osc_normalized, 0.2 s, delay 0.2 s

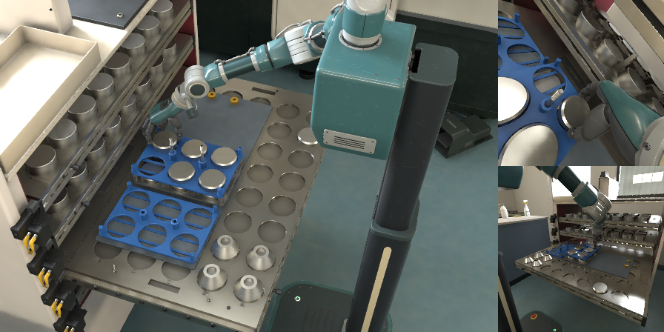R 594 -210 85, 2 0 -100, 92 40 2, 68, tips 15 6 125, 24 89 126, 7 88 125, -10 43 56, -22 42 51. Base. Camera -23 999 1394, 19 -66 -73, -96 -29 1

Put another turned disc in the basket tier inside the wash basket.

[-0.003, 0.002, -0.002, 0.000, 0.000, 0.000, -0.53, -0.012, -0.135, 0.008, 0.008, 0.084, -0.001, 0.000, 0.074, 0.005, 0.000, 0.000, 0.000, 0.000, 0.000, 0.000, 0.000, 0.000, 0.000]
